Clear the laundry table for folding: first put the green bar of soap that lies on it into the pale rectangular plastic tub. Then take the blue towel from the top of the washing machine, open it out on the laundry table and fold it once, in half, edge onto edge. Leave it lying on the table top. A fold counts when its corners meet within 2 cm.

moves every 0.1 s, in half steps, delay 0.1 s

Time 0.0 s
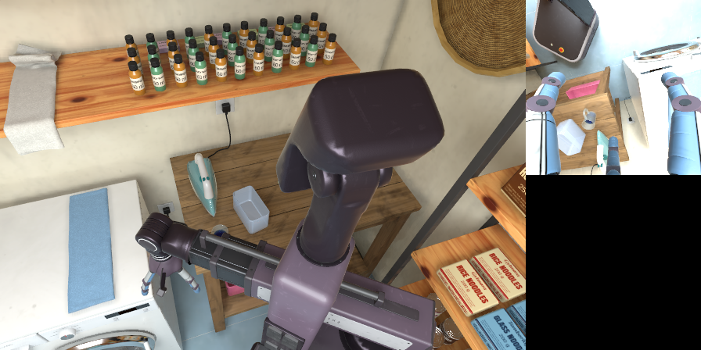C551 R450745350500600500410500544142t500418647i571541647m429541647e473683341

hold
R500504500
R500514500e500514500
R500528500e500528500
R500546500e500542500
R500562500e500554500
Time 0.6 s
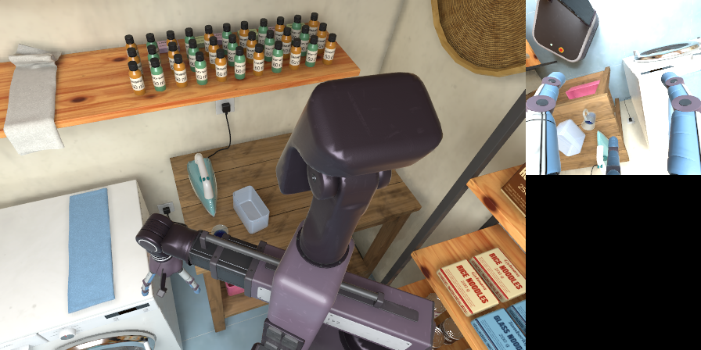C551 R450746350500600500410500544142t500418647i571541647m429541647e473685341

R500576500e500562500
R500578500e500564500
R500578500e500564500
R500578500e500564500
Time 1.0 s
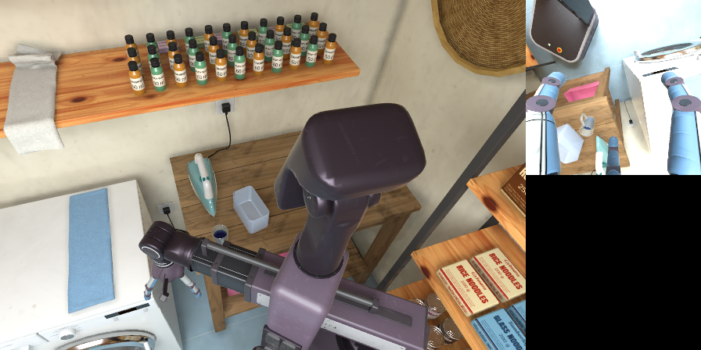C551 R450755350500600500410500544142t500418647i571541647m429541647e473694341

R500576500e500564500
R500576500e500564500
R500578500e500564500
R500578500e500564500
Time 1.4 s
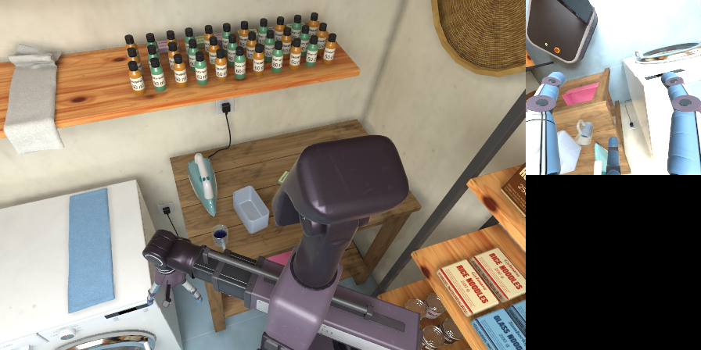C551 R450765350500600500410500544142t500418647i571541647m429541647e473704341

R500578500e500564500
R502574499e500564500
R502566499e500564500
R502552499e500552500
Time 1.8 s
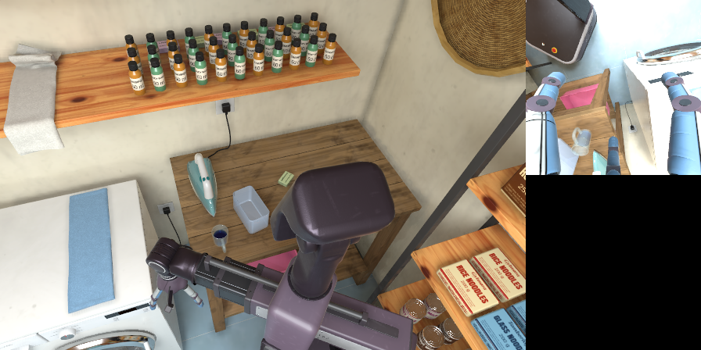C551 R450777350500600500410500544142t500418647i571541647m429541647e473716341

R500532500
hold
hold
hold
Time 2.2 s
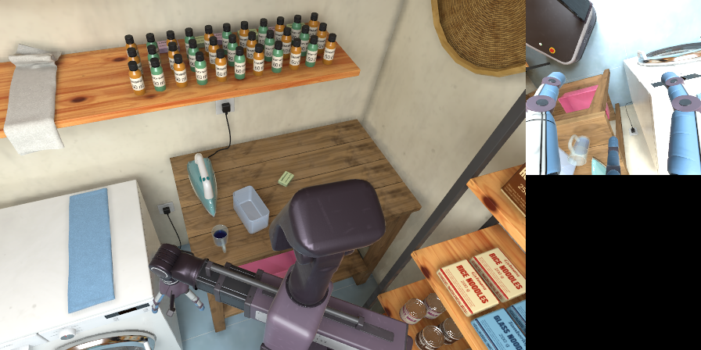C551 R450782350500600500410500544142t500418647i571541647m429541647e473720341

R502500503
R513500518t500506500i495497500m505497500
R526500538t500512500i490494500m510494500
R546500568t500511500i490494500m510494500
R562500593500502500500t500509499i491495499m509495499
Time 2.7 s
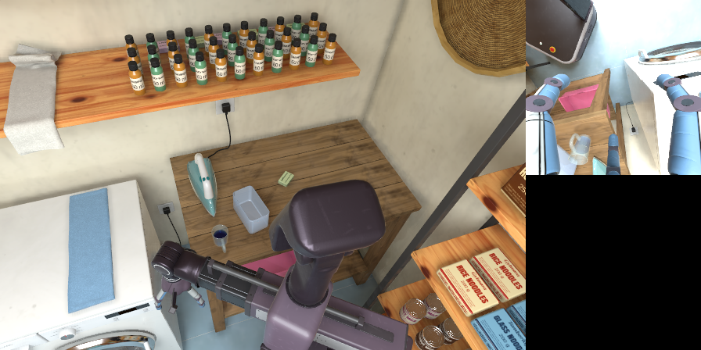C551 R452782353500600500410500544130t500427647i563536647m437536647e475720343

R574500609t500506500i497498500m503498500
R579500618t500505500i496498500m504498500
R581500621t500498500
R581500621502502499500t500500501i490495501m510495501
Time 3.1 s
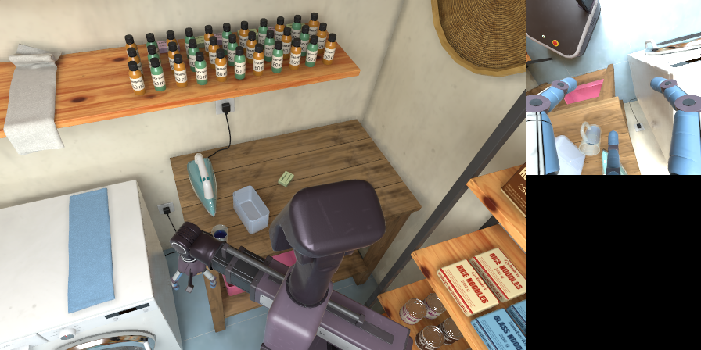C551 R464782371500600499411500545115t500435647i557533647m443533647e485720359

R581500621t500501500i498499500m502499500
R583500620t500501500
R584500622t500508500i494496500m506496500
R582500623500502500500t500501499i501501499m499501499
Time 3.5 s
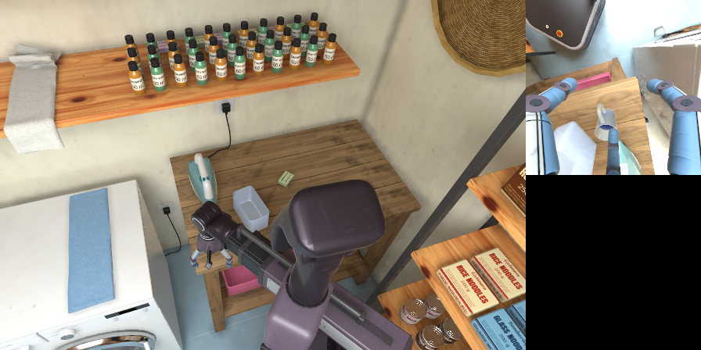C551 R476782390500600500411500546108t500436647i553530647m447530647e495720373

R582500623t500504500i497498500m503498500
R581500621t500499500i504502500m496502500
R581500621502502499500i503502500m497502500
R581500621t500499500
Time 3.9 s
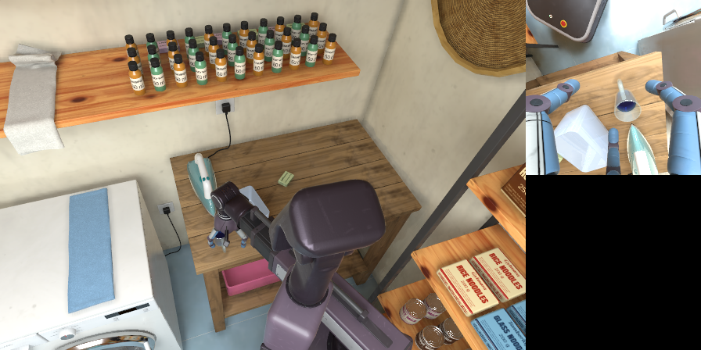C551 R486782406499600499411500546105t500438647i552530647m448530647e502720385

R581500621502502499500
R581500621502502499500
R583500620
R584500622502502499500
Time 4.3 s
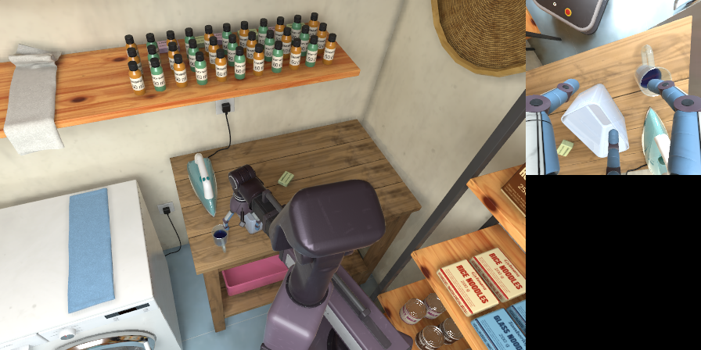C551 R500782426500600500412500547109t500438647i554531647m446531647e513720405

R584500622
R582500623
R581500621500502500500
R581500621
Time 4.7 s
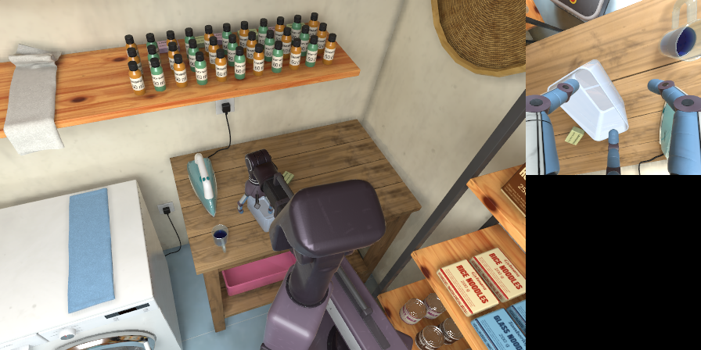C551 R512782445500600500412500548109t500438647i554531647m446531647e523720422

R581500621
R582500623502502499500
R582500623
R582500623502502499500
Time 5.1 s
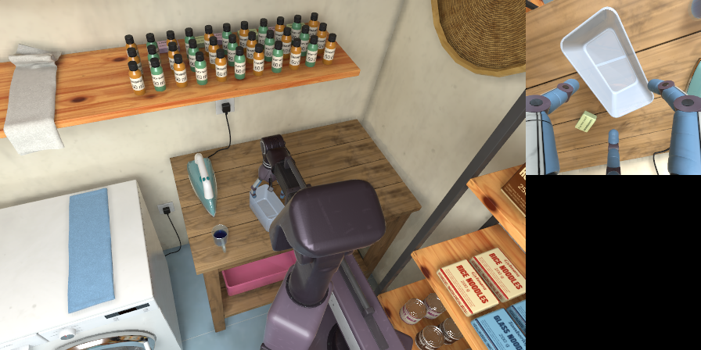C551 R523782461499600500413500549109t500438647i554531647m446531647e530720435

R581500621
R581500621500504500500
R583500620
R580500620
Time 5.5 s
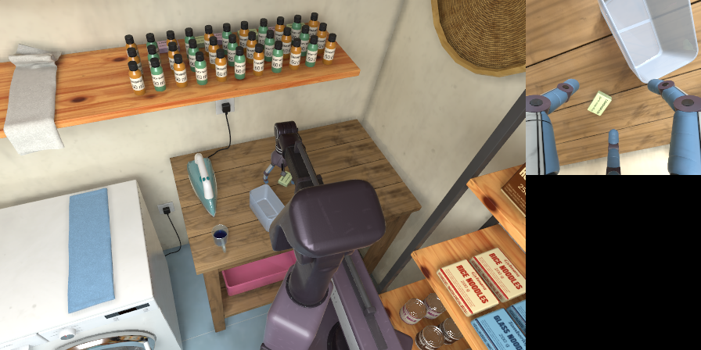C551 R536782482499600500413500550109t500438647i554531647m446531647e542720457

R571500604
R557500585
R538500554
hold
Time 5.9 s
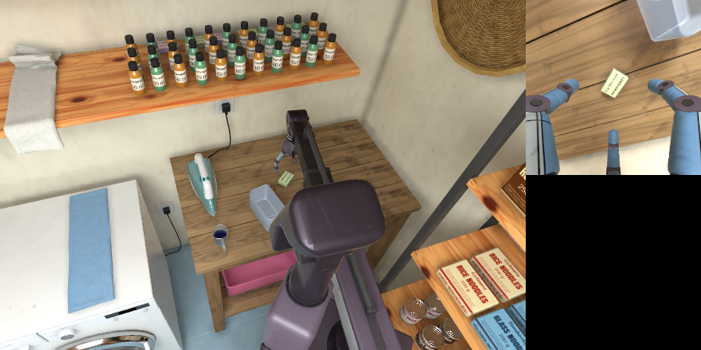C551 R545782495499600500414500550109t500438647i554531647m446531647e549720469

hold
hold
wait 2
R509500488501504497500
R515500479501508497500
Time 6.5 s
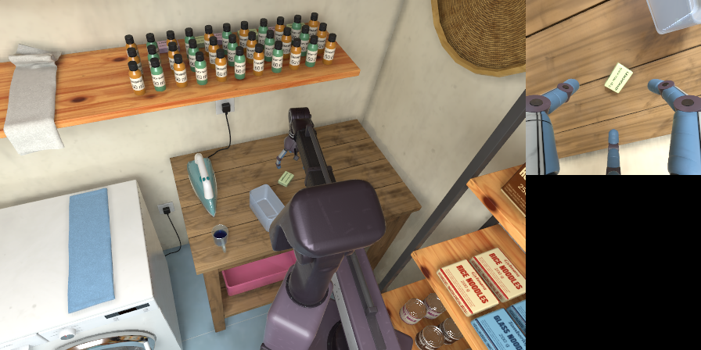C551 R547782497500600500414500550109t500438647i554531647m446531647e551720472

R517500478
hold
hold
hold
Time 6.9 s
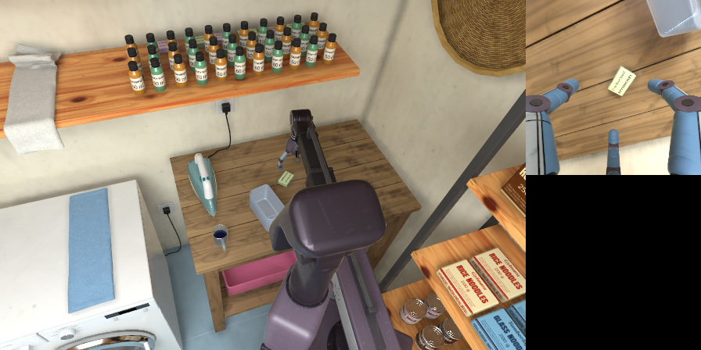C551 R549782495501600500415500553109t500438647i554531647m446531647e552720470

hold
R500504500
R500514500e500514500
R500530500e500530500
R500548500e500544500
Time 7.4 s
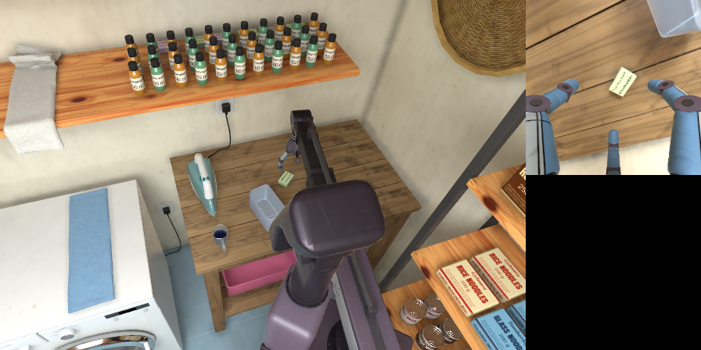C551 R549782494501600500415501553109t500438647i554531647m446531647e552721469

R500566500e500556500
R500578500e500562500
R500576500e500564500
R500576500e500564500
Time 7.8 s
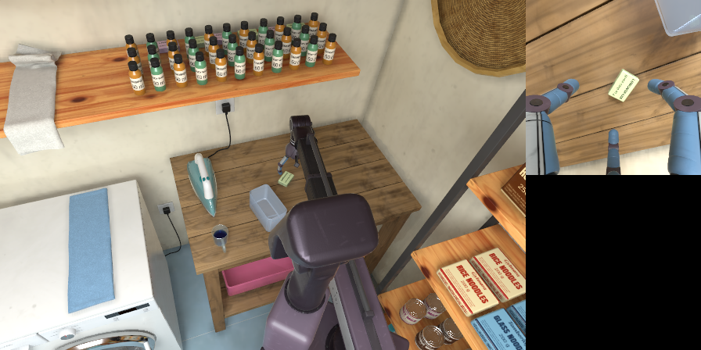C551 R549790494501600500415501553109t500438647i554531647m446531647e552728469

R500578500e500564500
R500578500e500564500
R500578500e500564500
R500576500e500564500
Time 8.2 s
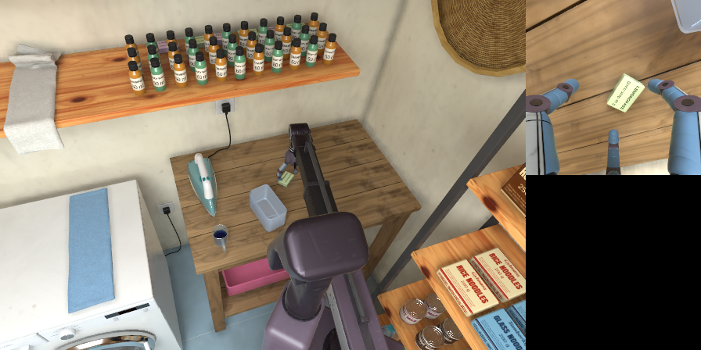C551 R549800494501600500415501553109t500438647i554531647m446531647e552738469

R500568500e500564500
R500554500e500554500
hold
hold
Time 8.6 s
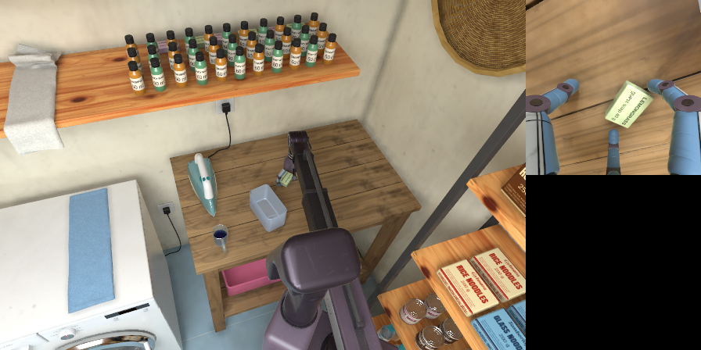C551 R549810494501600500415501553109t500438647i554531647m446531647e552748469

hold
Rm500499500
hold
hold
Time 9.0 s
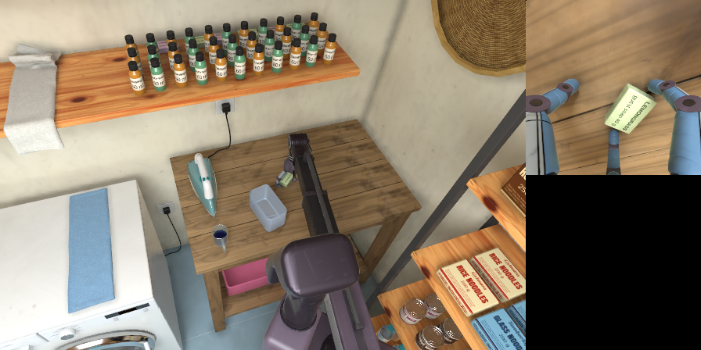C551 R549811494500600500415500553110t500437647i554532646m446532646e553750470

Ri501499501
Ri500499501m508495501
Ri500499500
hold
Rm508495501
Rm506496501
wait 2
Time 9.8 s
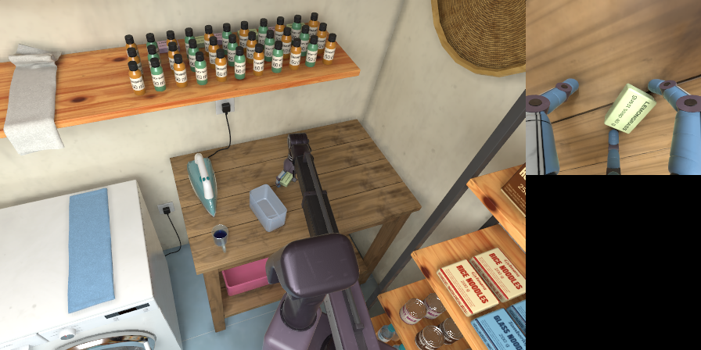C551 R549811494500600501416500554110t500437647i554531646m446532646e553750470

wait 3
R500500500
R500492500e497490499
R500478500e497476499
R500458500e498460501
R500436500e498446501
R500424500e500438500
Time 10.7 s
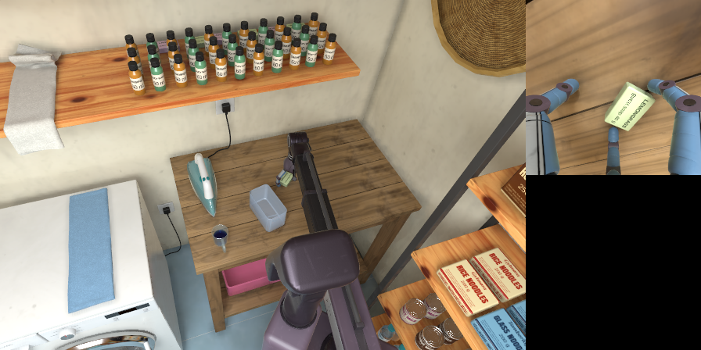C551 R549809494501600500415500553105t500437647i554531646m451528647e552748469

R500422500e500436500
R500422500e500436500
R502422499e500436500
R500422500e500436500
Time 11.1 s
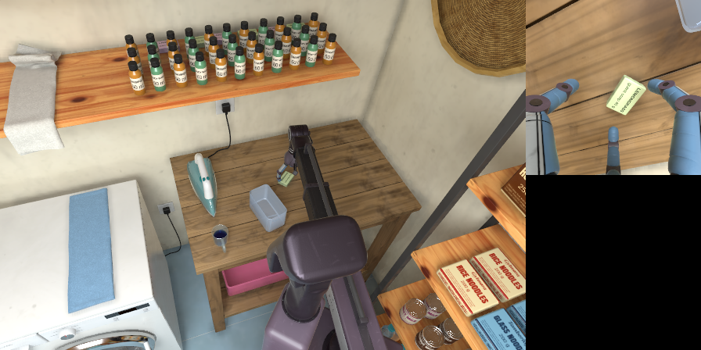C551 R549799494501600500415501553104t500437647i554531646m452528647e552738469

R500422500e500436500
R500424500e500436500
R500432500e500436500
R500446500e500446500
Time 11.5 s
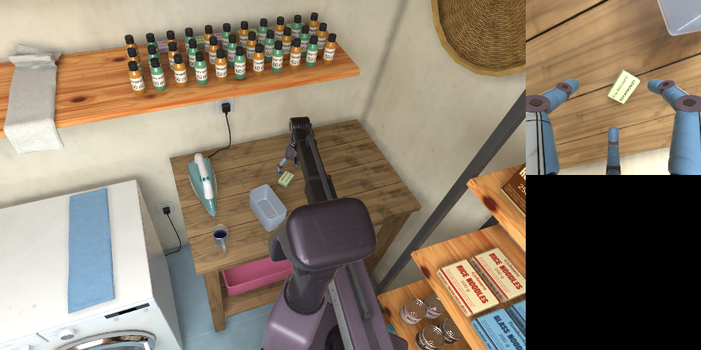C551 R549788494501600500415501553104t500437647i554531646m452528647e552725469

hold
hold
hold
hold
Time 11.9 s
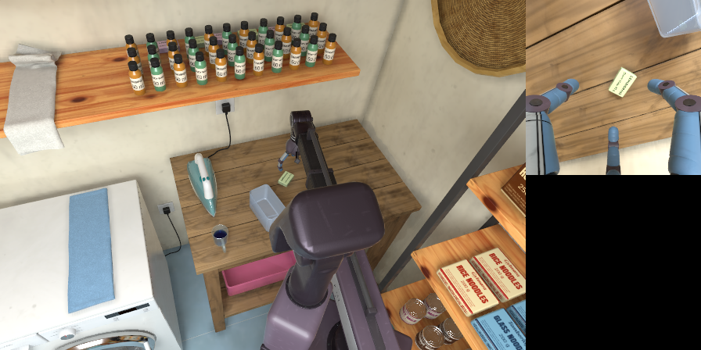C551 R549783494501600500415501553104t500437647i554531646m452528647e552721469

hold
R500506500e500506500
R500520500e500520500
R500538500e500538500
R500556500e502552499
R500572500e502560499
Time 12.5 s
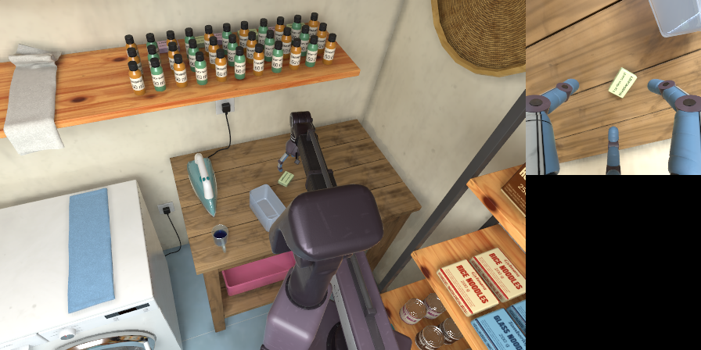C551 R549785494501600500415501553104t500437647i554531646m452528647e552723469

R500578500e502564499
R502578499e502564499
R502578499e502564499
R500578500e500564500
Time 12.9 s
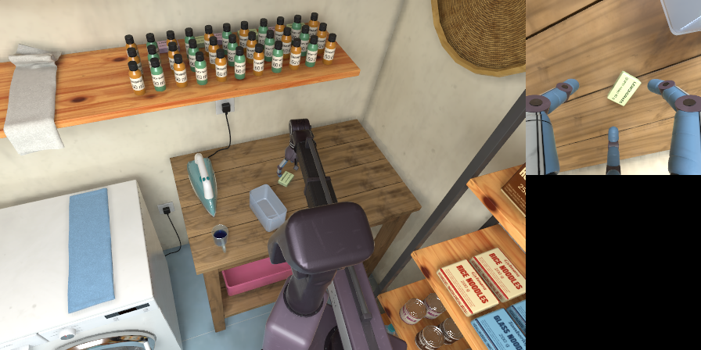C551 R549794494501600500415500553104t500437647i554531646m452528647e552733469

R500578500e500564500
R500574500e501564502
R500564500e500564500
R500548500e500548500
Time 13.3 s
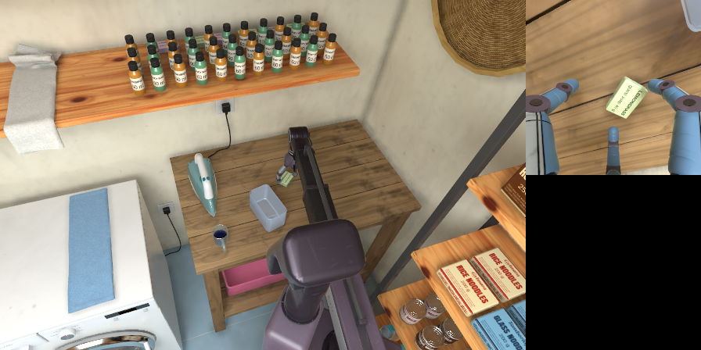C551 R549804494501600500415501553104t500437647i554531646m452528647e552743469

hold
R500510500
hold
hold
